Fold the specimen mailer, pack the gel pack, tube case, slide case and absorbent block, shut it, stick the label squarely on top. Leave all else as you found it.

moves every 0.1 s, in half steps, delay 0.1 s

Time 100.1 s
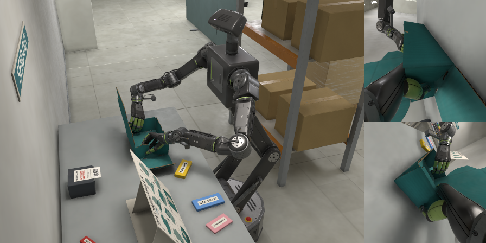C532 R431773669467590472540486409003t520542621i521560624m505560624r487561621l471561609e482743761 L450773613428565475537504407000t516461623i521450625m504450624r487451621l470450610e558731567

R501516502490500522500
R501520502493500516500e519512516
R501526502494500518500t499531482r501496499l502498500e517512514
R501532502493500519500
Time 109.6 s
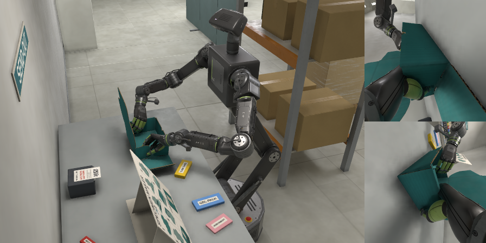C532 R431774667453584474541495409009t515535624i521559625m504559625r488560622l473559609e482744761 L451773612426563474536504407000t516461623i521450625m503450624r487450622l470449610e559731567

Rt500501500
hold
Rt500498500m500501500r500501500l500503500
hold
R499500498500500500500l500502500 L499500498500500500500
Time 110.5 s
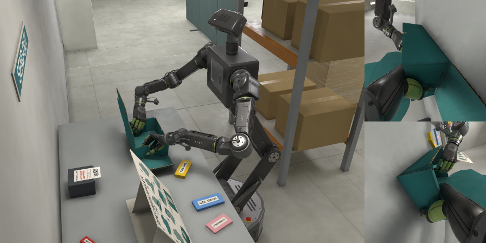C532 R430774666453585475541496409012t515533625i521560625m504560625r488560622l473563609e482744761 L451773612428564474536503407000t516461623i521450626m503450624r488450622l471450610e559730566

hold
R511484507t500498500i500502500m500502500r500502500l500502500
R520468511t500494500i500506500m500506500r500506500l500506500
R519466510t500487500i500513500m500514500r500513500l500512500
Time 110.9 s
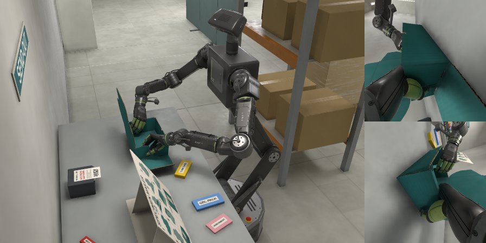C532 R431773667453585475541496409013t515533625i521561625m504561625r488561622l473563609e482743761 L451773611427563474536503407000t516461623i521450626m503450624r488450622l471450610e559730566

R519472507498502501500i500512500r500510500l500512500
R540460510498510504500i500508500r500508500
R563442515498520507500i500502500m500502500l500503500
R560434512500522500500t501498500i500501500l500501500
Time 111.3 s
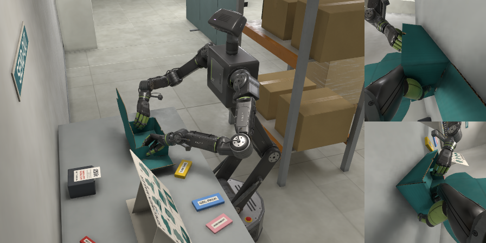C532 R437765669451584476538496408038t514521625i521574625m504574625r488573622l473576609e483742766 L451773611427563474536503407000t516461623i521449626m503450624r488450622l471450610e559730566

R538434504502520487500m500501500r500502500l500501500
R510444497506514474500
R492454488508508467500t500498500i500502500m500502500r500503500l500502500
R488468476508508464500t500498500r500502500l500502500
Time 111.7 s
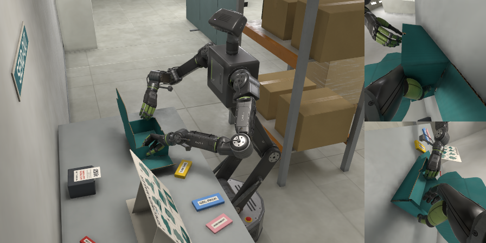C532 R446752671455588485524496403040t515519625i521575625m504575625r488575622l473577609e481740766 L451773611427563474536503407000t516461623i521449626m503450624r488450622l471450610e559730566

R490480461507510465500t500496500i500503500m500503500r500503500l500503500
R491492447507512465500
R492500441507514465500t500496500i500504500m500504500r500504500l500504500
R492516441505514469500
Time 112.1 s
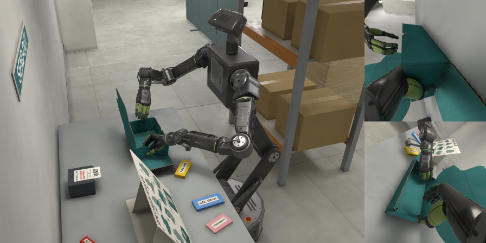C532 R444748663480598493516496401047t515516625i521577625m504578625r488578622l472580609e473735752 L451773611427563474536503407000t516461623i521449626m503450624r488451622l471450610e559730566

R494534447503512473500t500497500i500503500m500503500r500503500l500503500
R498564467504506483500i500502500
R501588489t500498500i500502500m500502500r500502500l500502500
R504596499
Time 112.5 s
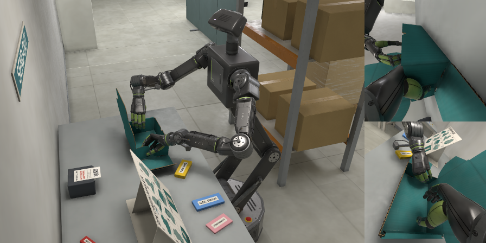C532 R443756652499600498508498400053t515513625i521581625m504581625r488582622l472584609e472735739 L451773611427563474536504407000t516461623i521449626m503450624r488451622l471450610e559730566

R503592500t500498500 L501502502t503471486i498519491m501506497r501504498l502502499
R503572500i500501500m500501500 L501494502t501489496i499507497m501502499r500501499l501501500
R503552500 L506482500501500502500t500501500i500499500m500499500r500499500l500499500
R504530502 L521452506503500495500t500503500i500497500m500497500r500497500l499497500
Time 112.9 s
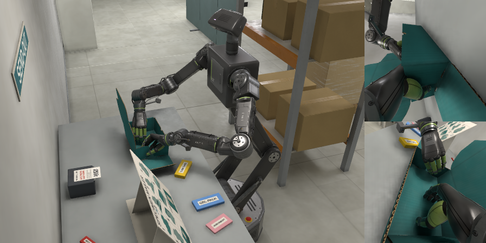C532 R443776651499600498507498400057t515510625i521582625m504582625r487583622l472585609e477743739 L451773611427564474536503407000t517462624i521449626m503449624r488450622l471450610e559730566

Rt499503500 L536428511507498486500t499500500i500499500m499499500r500499500l499498500
L534430505509498477500t499501500i500498500m500498500r500498500l500497500
Rt500505500 L523444499512498468500t499505500i500491500m500493500r500490500l500493500
L516450497514498464500t499518500i500479500m500480501r500479500l500479500
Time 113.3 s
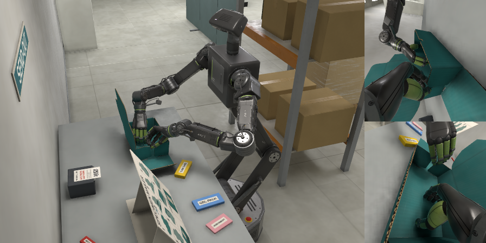C532 R443776651498600498507498400060t515508624i521583625m504583625r487583622l472585609e477742739 L458761612434571476538504407002t516464624i521447626m503447624r488448622l470447610e560722562

Rt500506501 L515454493515498466500t499516500i500480500l501479500
L516462479520498467500m501486501r500489500l501486499
Rt499507501 L517472462524500469500t500504500r500494500l502492499
Rt499507500 L517486440529502475500m501497500l501496499
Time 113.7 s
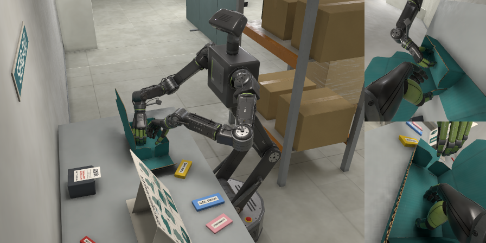C532 R443776651498600498507498400060t515508624i521583625m504583625r487583622l472585609e477742739 L462752610454588486540506409038t515480624i521427626m503428625r488428622l471426610e558715560

Rt499504500 L517498422531502481500
Rt500507500i500497500m500499500 L518504413533500483500
Rt500511500i500495500m500497500 L516504415534500481500
Ri500495500 L518506416535500483500
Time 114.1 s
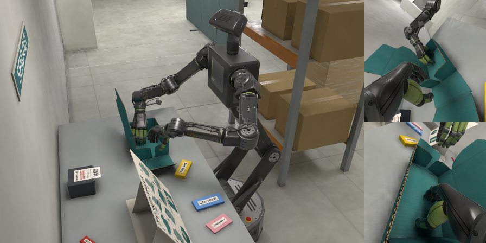C532 R443776651498600498507498400060t515508624i521583625m504583625r487583622l472585609e477742739 L467751595469595507541521411041t515481624i521425626m504425625r487425622l472422609e563713559

L516508418534500484500
Rt500510500i500496500m500499500 L516516418533500483500
L516528426531502484500
Rt500509500i500497500 L509552455522502492500
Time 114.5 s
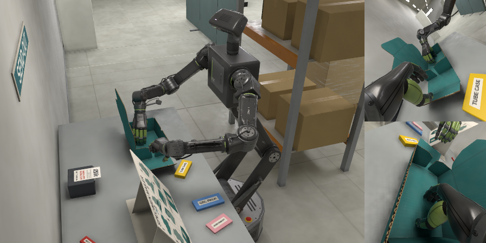C532 R443776651498600498507498400059t515508624i521582625m504581625r487583622l472585609e477742739 L472753577480592533544538419041t515481624i521425626m504425625r487425622l472422609e560716560

Rt500508500 L501566486513500497500
L498548501
Rt500507500i500498500
Rm500501500
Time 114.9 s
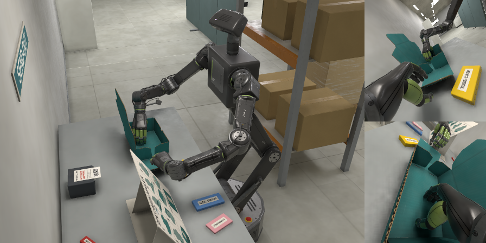C532 R443776650498600498507498400059t515508624i521582625m504581625r487583622l472585609e477742739 L474764572483588544545547424041t515481624i521425626m504425625r487425622l472422609e554722563

Rt500506500
L500500503l500501500
Rt500505500 L500508516499498498500
Ri500499500 L503518531499496498500t500498500i500501500r500501499e523502496
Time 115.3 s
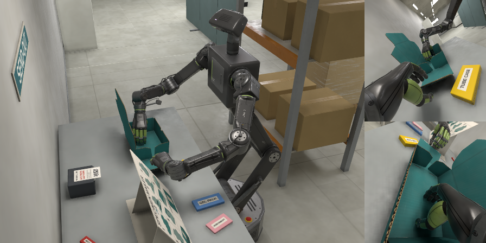C532 R443776651498600498507498400059t515508624i521583625m504581625r487583622l472585609e477742739 L474764572483588544546546424041t515481624i521425626m504425625r487425622l472422609e554722563

L504522539498496501500t500499500m500501500e527502495
L502518536498496501500
L501512523500496500500
Rt500504501i500499501
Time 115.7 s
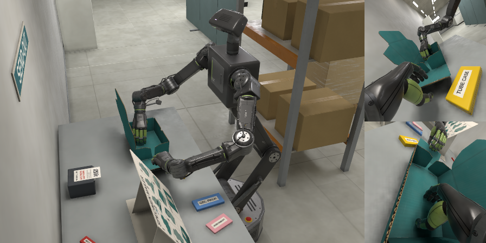C532 R443776651498600498507498400059t515508624i521583625m504581625r487583622l472585609e477743739 L474768579482589542548545425040t515480624i521426626m504426625r488426621l472423609e559723563

hold
L497498503t500496500i500506500m500505500r500504500l500505500
Rt500505500i500499500
Rt500508500i500498500 Lt500496500i500506500m500505500r500504500l500505500
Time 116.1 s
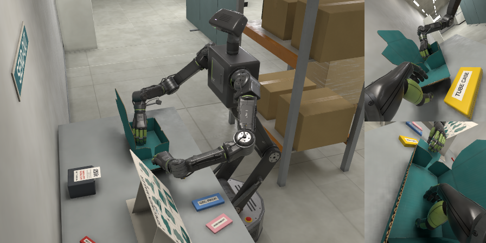C532 R443776650498600498507498400059t515507624i521582625m504582625r487583622l472585609e477743739 L474769580482589542549545425038t515480624i521427626m504427625r488427621l472424609e560723563

Rt500509500i500497500m500499500 Lt500496500i500506500m500505500r500504500l500505500
Li500506500m500505500r500504500l500505500
Rt500508500i500498500 Lt500496500i500506500m500505500r500504500l500505500
Rt500507500 Lt500496500i500506500m500505500r500504500l500505500
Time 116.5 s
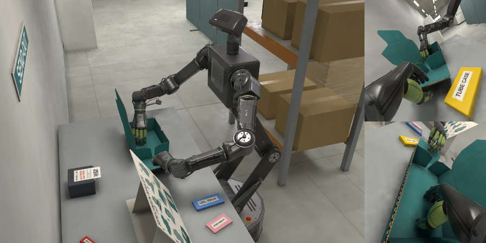C532 R443776651498600498507498400059t515508624i521582625m504581625r487583622l472585609e477743739 L474769580482589542549546425025t515475624i521436626m504434625r488432621l472431609e560723563

Rt500506500m500501500 Lt500496500i500506500m500505500r500504500l500505500
Ri500499500 Lt499496500i500507500m500505500r500504500l500505500
Rt500505500 Lt499496500i500507499m500505500r500504500l500505500
Rt500504500 Lt500496500i500507499m500505500r500504500l500505500
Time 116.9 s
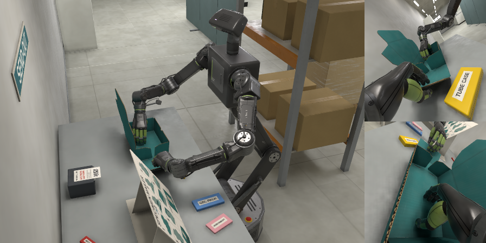C532 R443776651498600498507498400059t515508624i521582625m504581625r487583622l472585609e477743739 L474769580482589542549546425014t515470624i521443626m504440625r488437621l472437609e560723563

Lt500496500m500505500r500504500l500505500
Lt500495500m500505500r500504500l500505500
Ri500500501 Lt500495500m500505500r500504500l500505500
Rt500503501 L500494503499500498500t500497499m500501499r500509500l500507500
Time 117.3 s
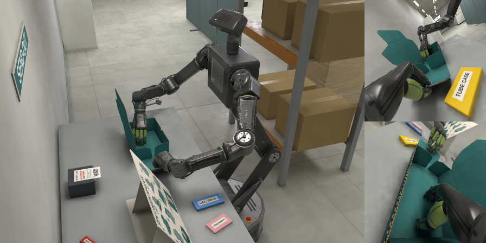C532 R443776651498600498507498400059t515507623i521582625m504581625r487583622l472585609e477743739 L474769580482589542549546425004t515466624i521449625m504446626r488442621l472443609e560723563

L495470515489500496500t501491497i500505498m500502498r500509500
L489446528479500491500t502485494i499508497m500504497r500505500
Rt500505500 L484436537475500490500t502482494i499507497r501504498
Ri501500500 L482436544475500490500t502482494i499506498m500503499r501505498l501502499
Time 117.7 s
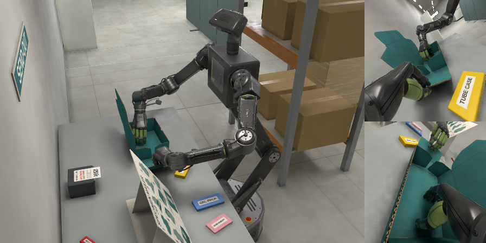C532 R443776650498600497507497400060t515507624i521582625m504582625r487583622l472585609e477743739 L473763582485592535550538422001t514466624i521452624m504448624r487448623l472449610e561719561

Rt500506500i500499500 L481442551475498490500r501504498l501503499
L479448555477498491500m500501500
Rt500505501i500499500 L477454562477498491500i500504498
Rt500504501 L475462566477498491500
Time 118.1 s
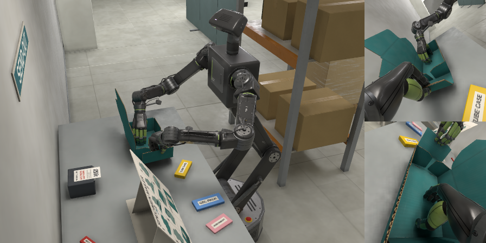C532 R443776651498600497507497400059t515507624i521582625m504582625r487583622l472585609e477743739 L469751592492598517551519416000t514466625i520454624m504450624r487448622l472447610e557713560

L473472570477498491500m500501499r500503499e444482511
Rt500505500 L472480572477498491500t504481493i500502499r500502499l501506498e435478516
R502528509t500506500 L470488573477498491500e430484523
Rt500507500i500499500 L472496574477498491500
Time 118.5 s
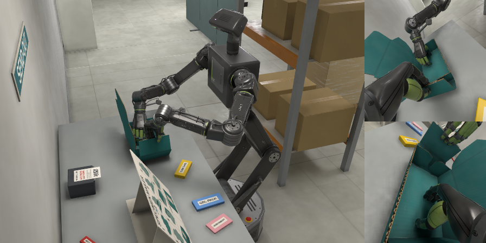C532 R443776650498600498507498400060t515507624i521582625m504582625r487583622l472585609e477742739 L464745605499600498552499414000t513468625i521454623m504450623r487448622l472445611e544709562

L472506574477498491500l500507498
L475512563481496493500t503484496i500501500r500501500l500505498
Rt500505501 L495504510500496500500t501495499i500501500r500501500l498500500
L516492452519498507500t501501500i500500499m500499500r500500499l498497500
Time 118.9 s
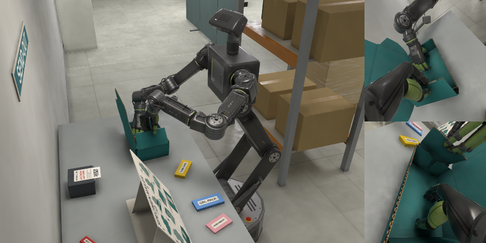C532 R443776651498600498507498400060t515508624i521583625m504583625r487583622l472585609e477743739 L459745620506598481551480416001t513468624i521454624m504450623r487447622l475447610e528707570

L527488430525498510500t501504500i500496500m500497500r500498499l498495500
Rt500503500i500499500 L525488434522498510500t501501500i500501499m500500499r500501499l498498501
Rt500505500i500499500 L521488442521498509500t500501500i500499500m500498500r500499500l498497501
Rt500508500i500498500 L520484443519500507500t500505499i500493500m500492500r500492500l500493500
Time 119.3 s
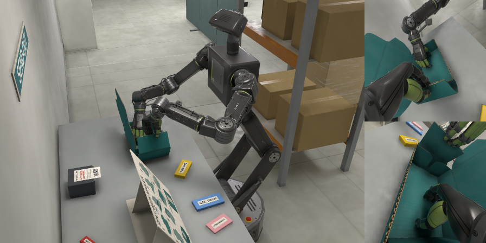C532 R443776650498600498507498400059t515507624i521582625m504582625r487583622l472585609e477742738 L463743609500600495552496415007t513471625i521451624m504448623r487446622l474443610e541709563

Ri500499501 L522472439519502507500t501516500i500480502m500479502r500481500l499479499
Rt500506501 L526462433519502510500t501502500i500487502m500491502r501491500l500492499
L527472427514506517500t501509500i500481501m500485501r501487500l501491499e555490484
Rt500505500 L525494428510512523500t501501500i500491500m500495500r501495500l500497499e555492487
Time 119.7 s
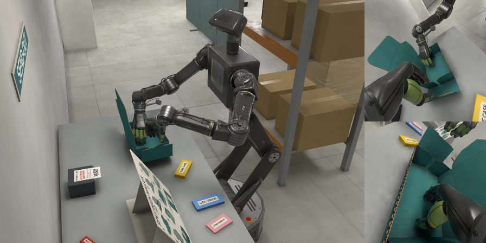C532 R443776651498600498507498400059t515508624i521582625m504582625r487583622l472585609e477743739 L468737595493599510551512415031t514481625i521437625m504433625r487433622l473428611e553708559

L521516435508514528500t501515500i500482500m500484500r500485500l499484499
Rt500508500i500498500m500499500 L514532443508514528500t500502500i500495500m500497500r500496500l499495499
Rt500508500 L502552453509512526500t500507500i500490500m500490500r500490499l500490499
Rt500507500 L493568461511512525500i500494500
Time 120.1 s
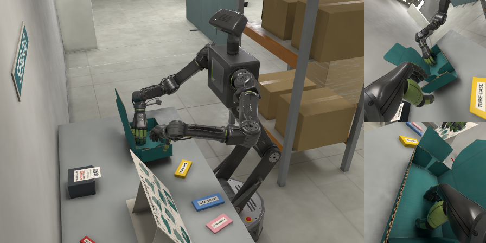C532 R443776651498600497507498400059t515508624i521582625m504582625r487583622l472585609e477743739 L472740581475595518539527412052t515488625i521422626m504421625r487421622l473418610e563709557

Rt500506500i500499500 L488572471511510522500l500496500
Rt500505500m500501500 L485562479509508516500l500498500
Rt500504500 L491538489505504509500
L496512498
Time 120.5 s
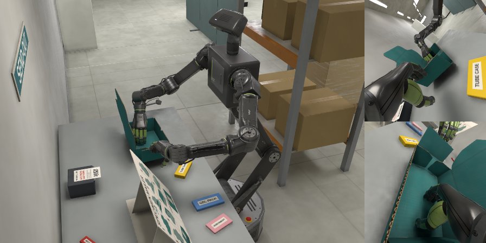C532 R443776651498600498507498400059t515508624i521582625m504581625r487583622l472585609e477743739 L470754574461588528527540413060t515491625i521416626m504416625r488416621l473414609e562717560

Rt500504501i500500501
hold
hold
hold
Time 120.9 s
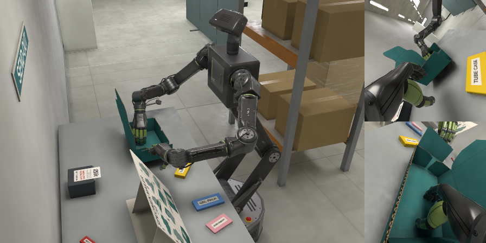C532 R443776651498600497507497400059t515508624i521582626m504582625r487583622l472585609e477743739 L470755574460587529526541413060t515491625i521416626m504416625r488416621l473413609e561718560

Rt500506500i500499499 L490516516504502502500
Rt500507500i500499500 L482530531510504505500
Rm500499500 L478526542511504507500
L477510546507502508500
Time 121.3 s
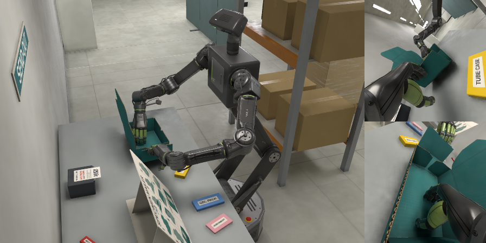C532 R443776651498600498507498400059t515508624i521582625m504582625r487583622l472585609e477743739 L467760578459585534524546414060t515491625i521416626m504416625r488416621l473413609e559721562

Rt500506500 L476494552502502509500e495506504
L478486551499500508500
Rt500505500i500499500m500501500 L476482549497500508500
Rt500504500 L475484551497500508500
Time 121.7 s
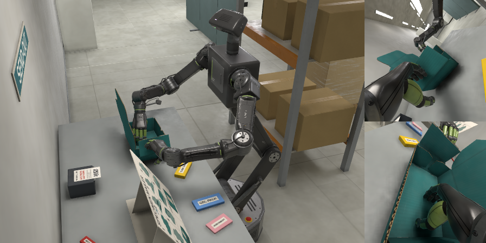C532 R443776651498600497507498400059t515508624i521582625m504581625r487583622l472585609e477743739 L462758589454582535520548415060t515491625i521416626m504416625r488416621l473413609e558723563

L475484551498500510500
L475484551498500510500
Rt500504501i500500501 L475484551496500511500
L473488552495500512500e488504505
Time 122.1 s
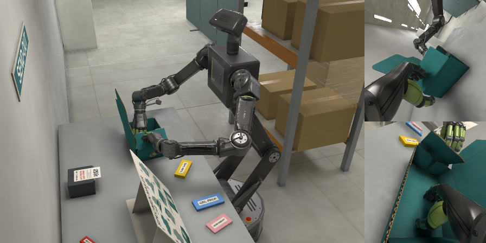C532 R443776651498600497507498400059t515508624i521582625m504582625r487583622l472585609e477743739 L456755599448579533516547413060t515491625i521416626m504416625r488416621l473413609e556725564

L472498548490498519500
L473508542484496524500i499498500r500499500
Rt500505500 L480522541479492521500
Rt500506500i500499499 L489534539476488515500i500499500r500501500l500501500
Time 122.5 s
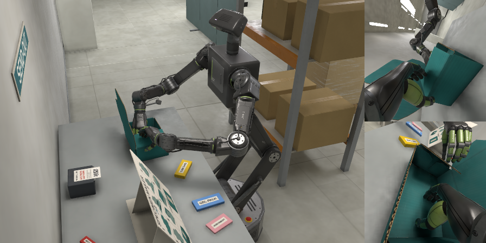C532 R443776651498600497507497400059t515508624i521582626m504582625r487583622l472585609e477743739 L450755608437574525512541409061t515491625i521415626m504416625r488415621l473413609e554727566

Rt500507500m500499500 L498534528475484508500t500495500i501503500m500501500
Ri500499500 L503530516474482501500t501487499i501508500m500503500r500504500l500504500
Rt500505500 L505526509473480497500t502474496i500515499m501507499
Rm500500501 L508526506475480495500t503466492i500519498m501510499r500505500l499505500
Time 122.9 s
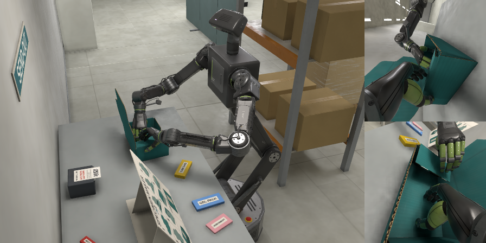C532 R443776651498600498507498400059t515508624i521582625m504582625r487583622l472585609e477742739 L450762612432573502522523405053t514486624i521418626m504418625r488418621l473416609e556726565

Rt500505500 L511528507479482497500i500516497e496480493
Rt500504500 L511532507482484497500t509467489i500518495m500512498r500510500l500510500
Ri500501500 L511536504484488500500t511468489i500518496m500511498r500511500l500510500
Rt500505501m500502500 L511538501489492502500t511470489i500515496m500510498r500510500l500510500
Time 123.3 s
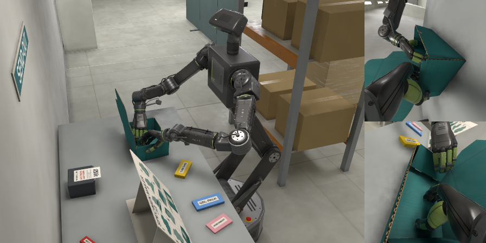C532 R443776650498600497507497400059t515507624i520581625m504581625r487583622l472585609e477743739 L451767610434572480536508407023t510470622i521434623m504431623r488425621l473424609e556722563

L513536500t512470489i499516496m500507499r500507500l500507500
Rt500504501 L510530499498498494500t509470487i500517495m500507499r500506500l500506500
L510526502506502482500t509471487i500517495m500506499r500505500l500505500
Rt500505500i501499500 L512522505513504473500t509473488i500517495m500507499r500505500l500505500
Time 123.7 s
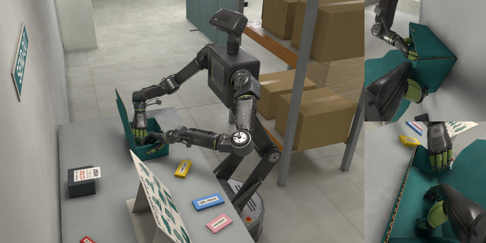C532 R443776651498600498507498400059t515508624i520582625m504582625r487583622l472585609e477742739 L453770608433571476538505408009t509462620i520439623m504438622r488435621l473434609e558724563

L512518505518506469500t509480492i500512496m500504499r500504500
L514518507520508467500t507489497i500507498m500502500r500502500
L515518508520508467500t504496499i500502499m500501499r500499500l500499500
L514514507519508470500t501501500i500498500m500499500r500498500l500497500
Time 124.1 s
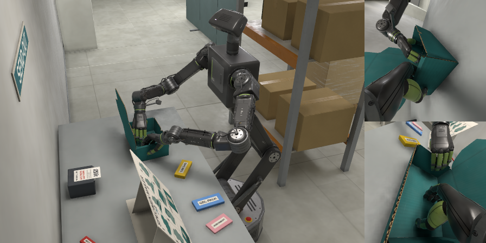C532 R443776651498600498507498400059t515508624i521582625m504582625r487583622l472585609e477742739 L454771608447584489536510407008t507462621i520440624m504439623r487438622l473437609e554720562

Rt500504501i500499501 L510518505518506472500t501501499m500498499r500497500l500496500
L505522503515504474500
L501516502508502482500
Rt500505500i500499500 Lm500501500
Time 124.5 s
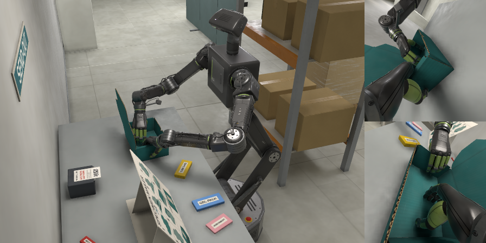C532 R443776651498600498507498400059t515508624i521582625m504583625r487583622l472585609e477742739 L457775610464593501535515408014t507465620i520436624m504436623r487435622l473434609e550721564

Rt500506500m500499500 Lt501498500
Rt500507500i500498500 Lt508502503i500501500m500497502r500502500l500502500
Lt509487498i500508498m500502501
Lt509472488i500516494m500506498
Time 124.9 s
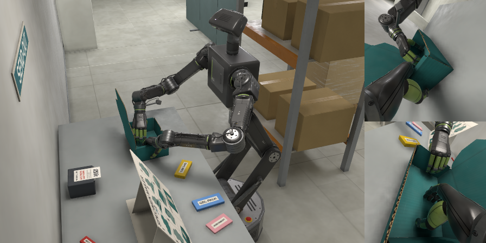C532 R443776651498600498507498400059t515508624i521582625m504582625r487583622l472585609e477742739 L457775610465594502536515408016t511466622i520436625m504434624r487435622l473434609e550721564

Rt500506500 Lt505468483i500519493m500509497r501506498
Ri500499500 L498500504500500503500t504469484i499519493m500509497r501506498l500503500
Rt500506500 L499498508495502515500
Rt500505500m500501500 L499500508489502528500t503472485i499518493m501507498
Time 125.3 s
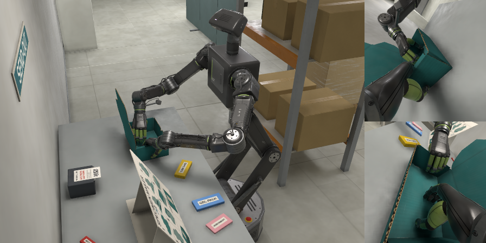C532 R443776650498600498507498400059t515507624i521581625m504582625r487583622l472585609e477743739 L457776609464593501535515408003t513459621i521441623m504439623r488438621l472436609e550721564

L498502507489500533500i500517493r500504499l501503499
L498506507489500533500t503471483
Rt500504501i500500501 L498512507489500528500t501468482i498518493m500508497l501503499
L498518507490500522500t499467481l501502500e514504498
